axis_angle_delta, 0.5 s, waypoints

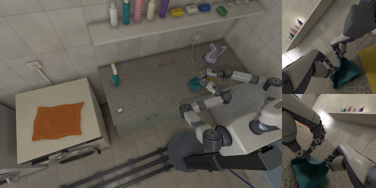R 570 -126 87, 20 53 -82, 47 68 56, 0, tips 15 39 125, 22 52 126, 4 53 126, -12 47 122, -28 49 109. L 485 -103 106, 54 14 -83, -80 -21 -56, 22, tips 25 -35 126, 21 -51 123, 4 -93 126, -12 -94 122, -28 -95 107. Base. Camera 123 729 1196, 37 -23 -90, -34 -94 10

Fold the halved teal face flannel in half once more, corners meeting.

right position: -0.1 0.4 0.6; thumb: 0.5 3.6 -1.8; index: -0.3 -2.1 -0.9; middle: 0.1 -1.0 -0.5; ring: 0.0 0.0 0.0; little: 0.0 0.0 0.0
left position: -0.1 0.0 0.1; rotation: 0.03 -0.03 1.00 0.5; gripper: 0.7; thumb: 0.0 -0.3 -0.1; index: 0.0 0.4 -0.1; middle: 0.0 0.0 0.0; ring: 0.0 0.0 0.0; little: 0.0 0.0 0.0
